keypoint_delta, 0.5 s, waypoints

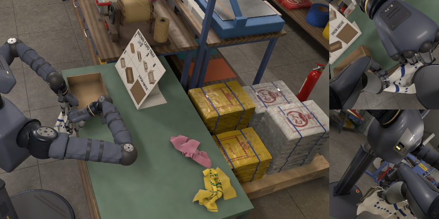R -311 1283 1051, -37 92 -15, -86 -40 -33, 1, tips 16 32 125, 25 47 125, 7 49 126, -10 43 56, -22 41 51. L -354 1282 1163, -33 93 -13, -87 -36 -33, 1, tips 14 -34 125, 22 -50 125, 6 -50 127, -10 -43 56, -22 -42 51. Base. Camera 2270, 8 72 69, 99 -11 0

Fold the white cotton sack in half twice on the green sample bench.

R532562500515504508521510510t501527490i495489496m498487493r500500500l500500500 L532563500522511510515505507t503474490i498511495m498514492r500500500l500500500 B500500500
